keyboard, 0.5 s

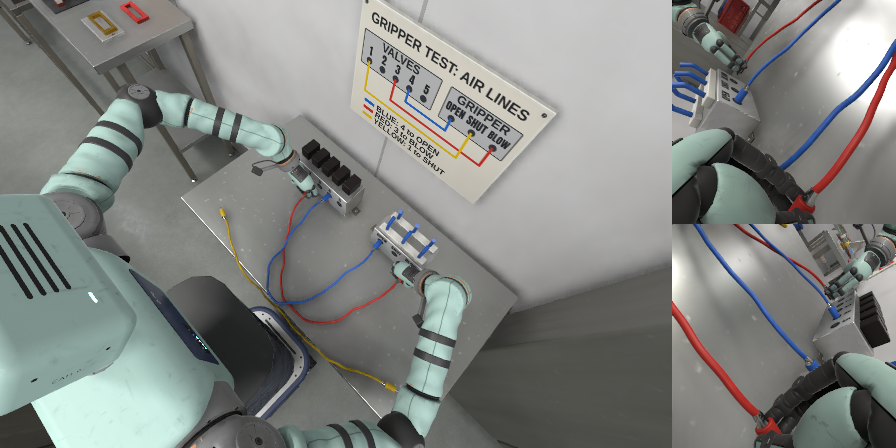R 213 826 227, 13 99 11, -67 0 74, 8, tips 14 28 104, 18 49 106, 4 48 105. L -48 825 480, 9 99 11, -78 0 63, 8, tips 14 -26 104, 17 -47 106, 5 -46 105. Base. Camera 882, 4 91 42, 100 -5 0

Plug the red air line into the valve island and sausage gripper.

R> a3 f3 w5 q3 x8 L> d8 f2 s1 e4 x8
